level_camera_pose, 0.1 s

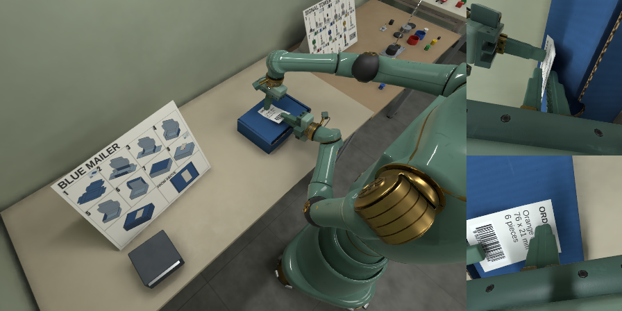R 147 787 769, -10 99 -10, -72 0 70, 0. L 211 781 705, -70 19 69, 13 98 -14, 8. Base. Camera 868, 0 83 55, 100 -1 0
R537697442490599490428500570000 L553695426430519569513598486008 B500500500

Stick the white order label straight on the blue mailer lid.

R537698442490599490428500570000 L553695426430519569513598486015
